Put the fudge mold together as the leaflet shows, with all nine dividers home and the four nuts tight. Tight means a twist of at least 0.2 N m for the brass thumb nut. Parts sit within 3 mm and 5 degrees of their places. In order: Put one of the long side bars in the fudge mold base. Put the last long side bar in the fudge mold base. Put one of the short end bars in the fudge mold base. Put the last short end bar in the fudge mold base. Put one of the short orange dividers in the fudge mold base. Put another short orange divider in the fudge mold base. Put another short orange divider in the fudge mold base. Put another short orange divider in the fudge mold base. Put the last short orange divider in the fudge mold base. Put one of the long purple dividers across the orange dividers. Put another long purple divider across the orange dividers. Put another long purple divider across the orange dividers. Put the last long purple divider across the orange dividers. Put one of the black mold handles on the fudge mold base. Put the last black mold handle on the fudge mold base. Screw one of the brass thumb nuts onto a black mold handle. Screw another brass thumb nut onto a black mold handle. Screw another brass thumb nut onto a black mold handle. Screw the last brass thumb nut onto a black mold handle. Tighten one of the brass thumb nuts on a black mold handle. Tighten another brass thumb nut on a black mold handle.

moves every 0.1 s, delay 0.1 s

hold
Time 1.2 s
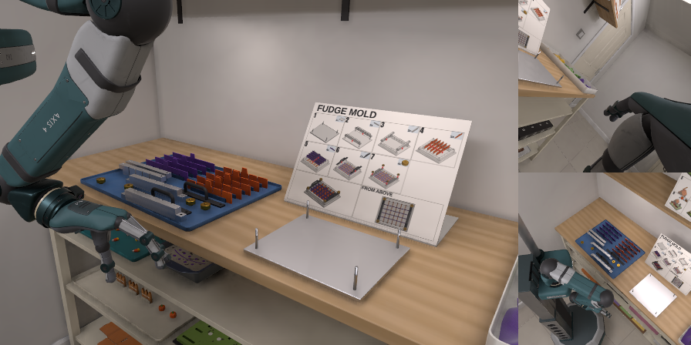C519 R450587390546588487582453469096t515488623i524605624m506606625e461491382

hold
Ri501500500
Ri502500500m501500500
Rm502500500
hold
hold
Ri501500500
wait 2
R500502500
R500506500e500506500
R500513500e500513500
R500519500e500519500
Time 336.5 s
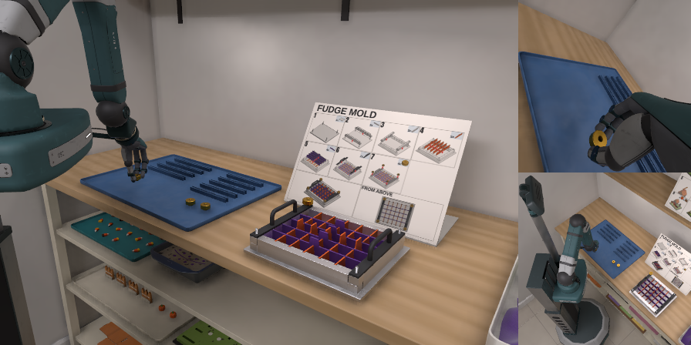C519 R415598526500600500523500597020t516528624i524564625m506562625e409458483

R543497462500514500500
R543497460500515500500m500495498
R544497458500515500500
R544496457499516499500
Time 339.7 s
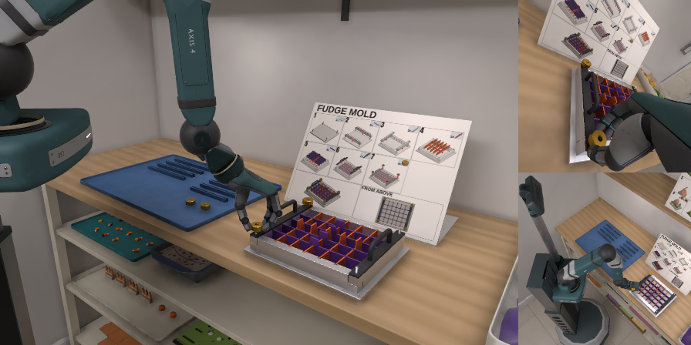C519 R498597447500600501598500522020t517528624i524564625m506562625e458458433

Rt499508498
R500502500499498499500t499507499i499497499
R500503500497496498500
Rt499508498m500498499
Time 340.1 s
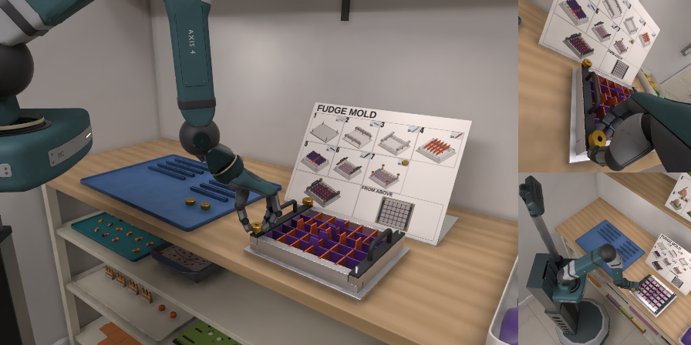C519 R498598447501600499597499525020t516528624i524564625m506562625e458458434

R501501499499499499500t499509498i499496499
R501501499t499510497i499495499m500497499
hold
R501501500499499500500t499508498i499496499m500498499
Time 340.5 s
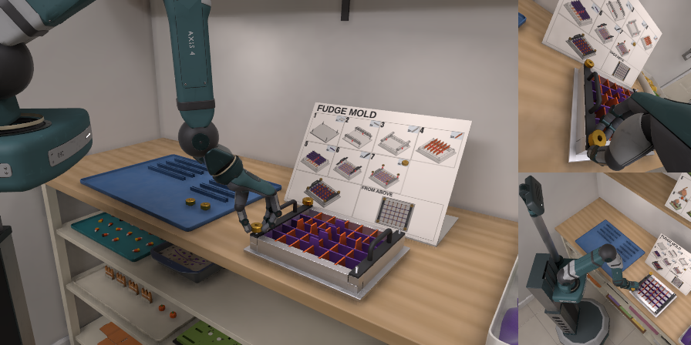C519 R498598447502600499597498526020t517528624i524564625m507561625e458458434

R500501501495492499500t500503500i500499500m500499500
R500502502491487499500t500499500i500501500m500501500
R500502502493490499500t500498500i500502500m500502500
R499501502497495500500
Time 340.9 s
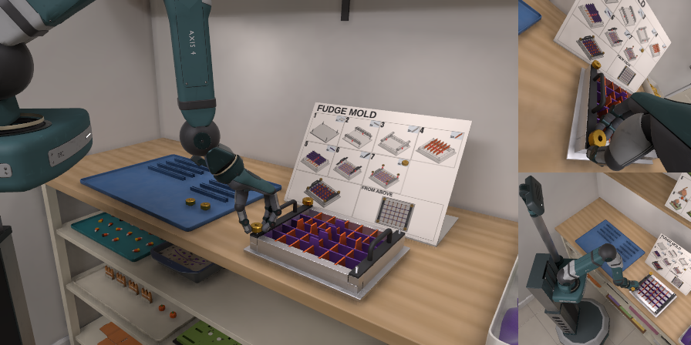C519 R499598448504599491593500538023t517526624i524565626m506562625e458458435

R496501507499497500500m500502500
R492501512500496500500
R488500509
R486500501t500501500
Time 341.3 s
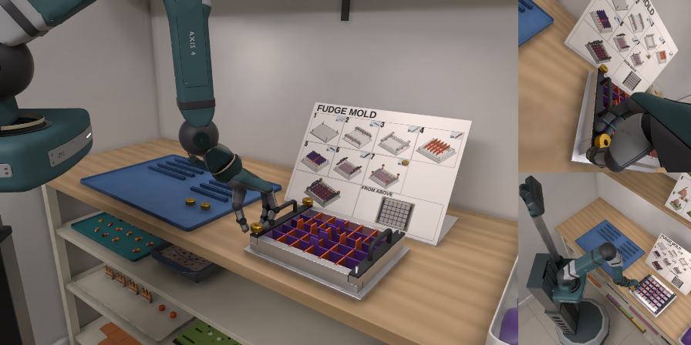C519 R496598451504599490591500542026t517526624i524566625m507568626e457458437

R494500491500502500500m500495499
R502500484500504501500m500491498
R504500480500506501500m499487496
R503500479500506501500m499486495
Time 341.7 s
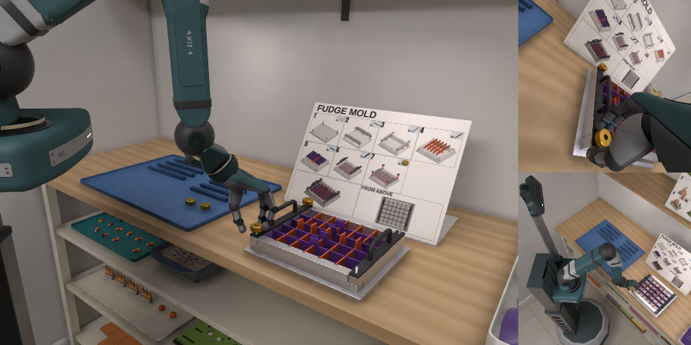C519 R496598447504599490593500538029t517527624i525572626m507570627e458458434

R511501488m499487495
R519501501500501500500i498490498m500495498
R513500511500498500500i499492498m500502501
R501500517500495500500t499500500i500498499m500507502
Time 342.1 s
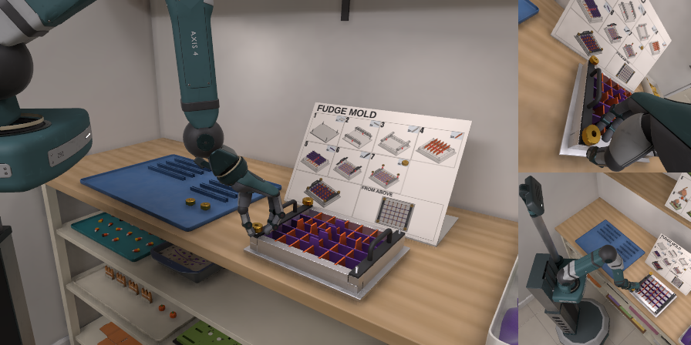C519 R501598446503599490593500536023t515524625i524565625m506559623e459459433

R495500520500494500500i500501501m500507503
R493501521500495500500t505506500i500502501
R487501511t507509500m500502501
R482500497t505510499i500502500
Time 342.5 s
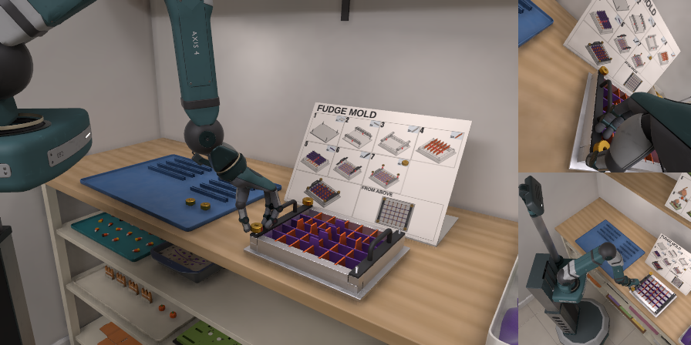C519 R498599453504599490591501543026t516525625i524566625m506566625e457459438

R489500486500503499500t501504499
R501499481500505500500t499500500
R504500478500506501500t498498500
R504501478500506500500m499492498
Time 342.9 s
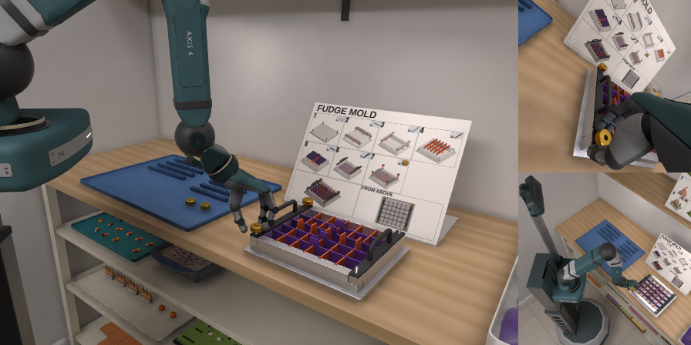C519 R497598447504599490593500538028t517528624i525572626m507570626e458458434

R511501487m499494498
R518500500499500501500i499491499m500499499
R512499511499497501500i499493499m500501500
R499499517500496500500i500499500
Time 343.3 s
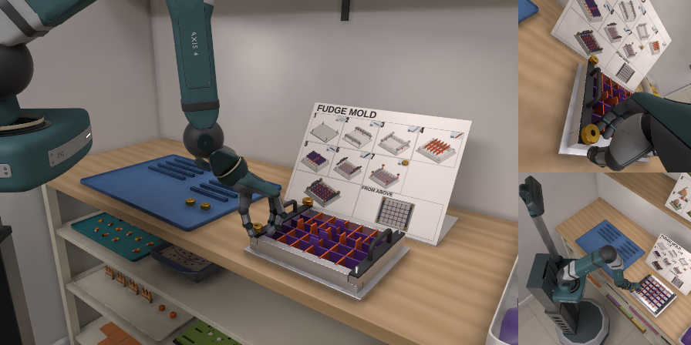C519 R501598446503599490593501537024t515526624i524565625m506566625e459459433

R493500520500495499500
R492500520500495500500
R487500511500497500500t506507499
R482500498t505508499
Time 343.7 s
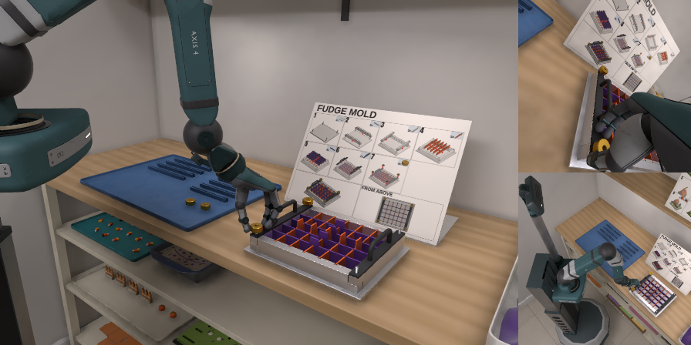C519 R497598452504599490590501543026t515525625i524566625m506566625e457458437

R489500487500503500500t501503500
R501500482500505500500t499500500
R505501479500506500500
R505500479500506500500m499491498
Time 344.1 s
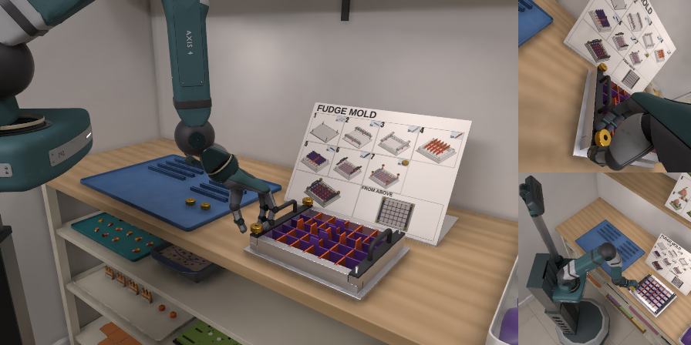C519 R496598447505599490592499538029t516527624i525571626m507571626e458458434

R511500487m500493498
R518501500500501501500i498491498m500498499
R513501511500498500500i499493498m500501500
R501501517500495500500i500499500
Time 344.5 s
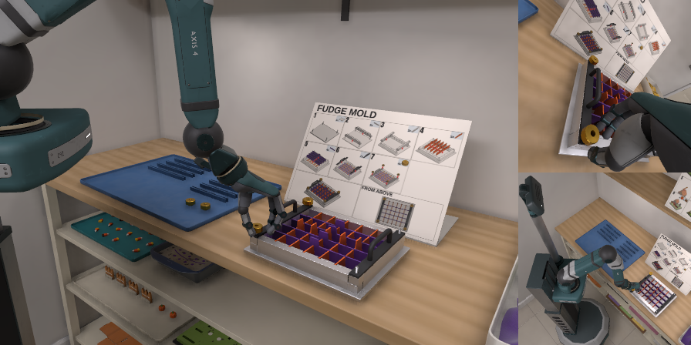C519 R501598446504599490593500536024t514526624i523565625m506565624e459459433

R494500519500494500500m500502501
R492500520500495500500t506504500i500502501
R487500511500497500500t509508500i500501500
R481500498t507510499
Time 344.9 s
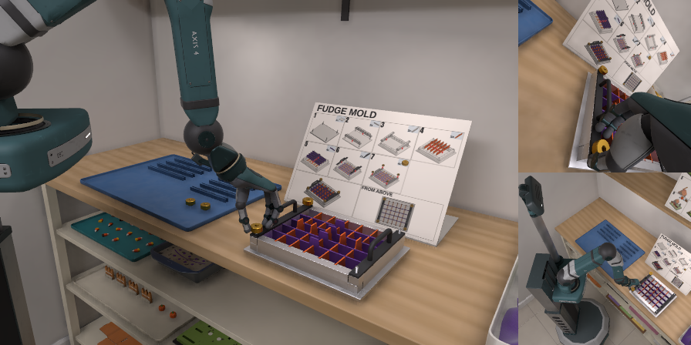C519 R498598452504599490591500543027t515524625i524566625m506567625e457459437

R489499486500503500500t502504500
R501499481500505500500t499500500
R505501478500506500500m499493498
R505501479500506500500m499492498
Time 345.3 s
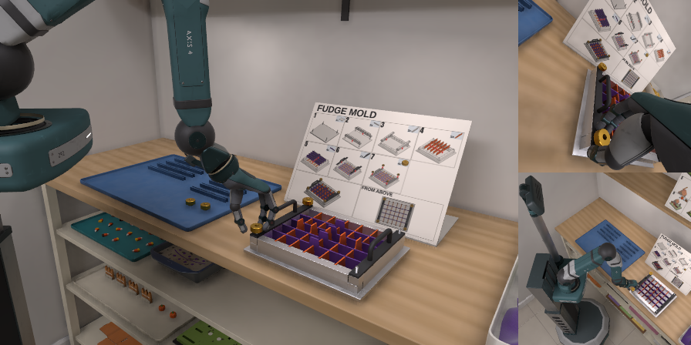C519 R497598447504599490593500538028t516528624i525572626m506570626e458458434

R511501488t499499500i499494499m500494498
R518502500500500501500i498491499m500499500
R512501511500497500500m500501500
R499500517500496500500i500499500
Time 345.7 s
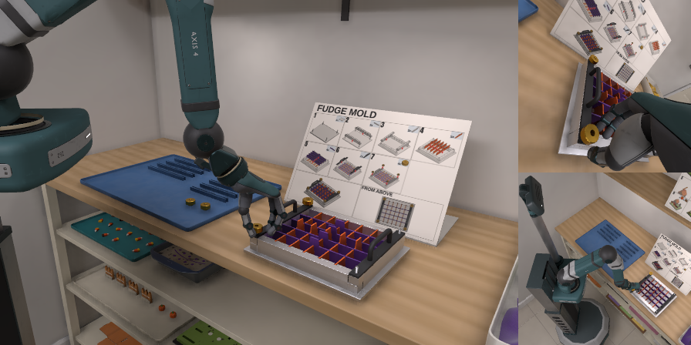C519 R502599446504599490593500536024t514526625i523565625m506565625e459459433

R493499520500495500500i500501500
R492499520500495500500t505503500
R487499510t507507499i500501500
R482500497t506509499
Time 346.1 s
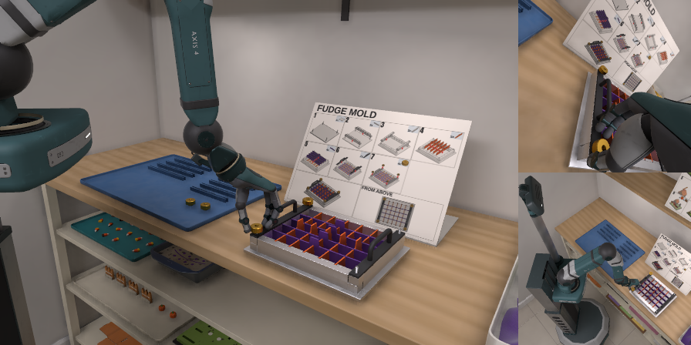C519 R497598452504599490591500542027t514525625i523566625m506567625e457459437

R490500487500502500500t502504499
R501500482500505500500t499500500
R505501478500506501500m500493499
R505501478500506501500m500492499
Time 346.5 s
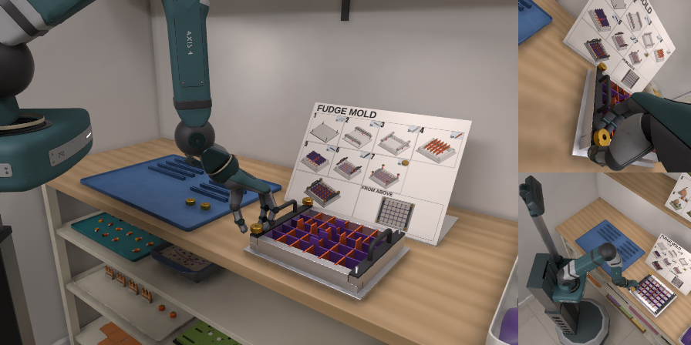C519 R497598446504599490593500538028t516528624i525572626m506570626e458458434

R512502488i499494499m500495499
R519502501500500500500i499491499m500499500
R513500512500497500500m500501500
R499500518500495500500i500499500
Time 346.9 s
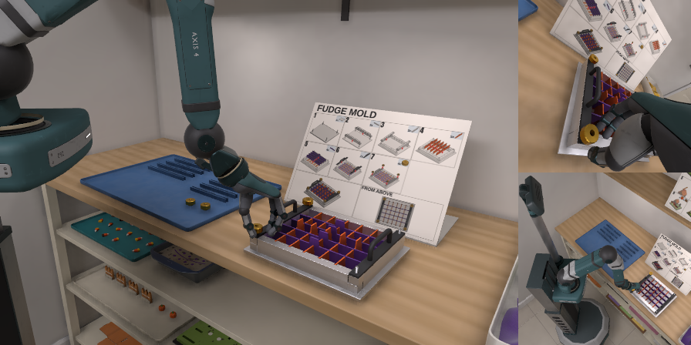C519 R502599446503599490593500536024t514526624i524565625m506565625e459459433

R492500520500495500500i500501500
R491500520500495500500t507503500m500501500
R486500511t509507500i500502500
R481499498t508509499
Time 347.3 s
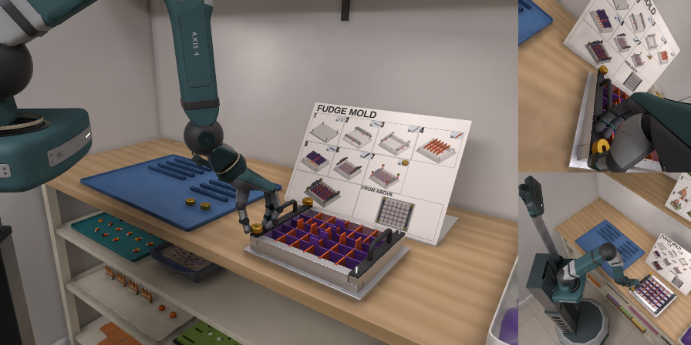C519 R497599452504599490591501542027t515524625i524566625m507567625e458459437

R489499487500503500500t502504499
R501499482500505500500t499500500
R505500479500506500500m499493498
R503500478500506500500i500499500m499491497
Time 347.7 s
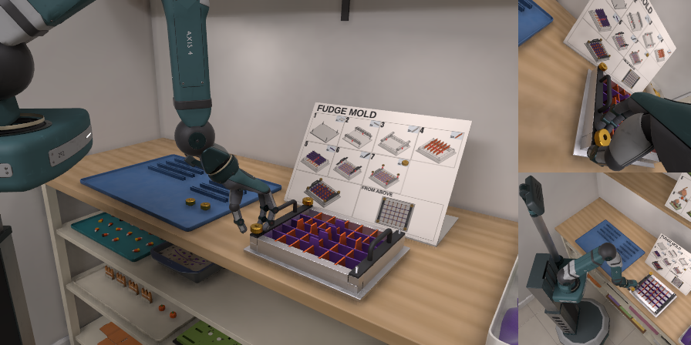C519 R496598447504599490593500538029t516527624i525572626m507571626e458458434

R500500483i499494499m499493498
Rt499500500i498490499m500498500
Ri498488498m500501501
Ri498488498
